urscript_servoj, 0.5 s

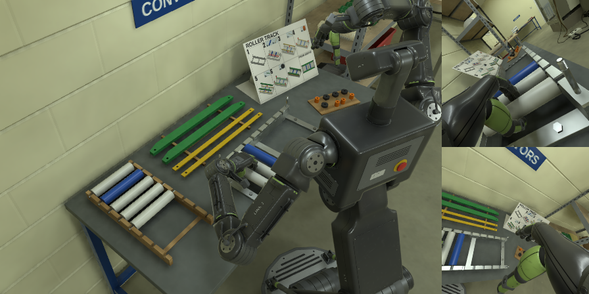R joints 136 17 -67 104 -75 112 -88, 296 -11 522, 0 0 -100, 100 0 0, 96, tips 15 -12 123, 21 106 124, 4 106 125, -13 107 122, -28 104 102. L joints -25 48 11 122 97 -59 -61, 313 232 58, 15 -33 -93, -39 85 -36, 43, tips 15 -18 124, 24 -76 126, 6 -75 125, -10 -41 61, -22 -40 55. Torso joints 474. Base. Camera -532 752 1156, 65 -31 -70, -43 -90 0
servoj([2.3662, 0.3050, -1.1691, 1.8193, -1.3043, 1.9598, -1.5434]) # right
rq_move(0) # right
set_thumb([0.015, -0.012, 0.123]) # right
set_index([0.021, 0.106, 0.124]) # right
set_middle([0.004, 0.106, 0.125]) # right
set_ring([-0.013, 0.107, 0.122]) # right
set_little([-0.028, 0.104, 0.102]) # right
servoj([-0.4350, 0.8380, 0.1957, 2.1226, 1.6867, -1.0281, -1.0702]) # left
rq_move(141) # left
set_thumb([0.015, -0.018, 0.124]) # left
set_index([0.024, -0.076, 0.126]) # left
set_middle([0.006, -0.075, 0.125]) # left
set_ring([-0.010, -0.041, 0.061]) # left
set_little([-0.022, -0.040, 0.055]) # left
set_torso([0.474])
set_base([0.000, 0.000, 0.0000])

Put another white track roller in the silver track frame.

servoj([-0.5373, 0.9057, 0.5591, 2.1734, 1.8580, -1.1668, -0.9664]) # left
rq_move(140) # left
set_thumb([0.015, -0.017, 0.124]) # left
set_middle([0.006, -0.076, 0.125]) # left
set_ring([-0.010, -0.041, 0.066]) # left
set_little([-0.022, -0.040, 0.058]) # left
set_base([0.000, 0.000, -0.0001])
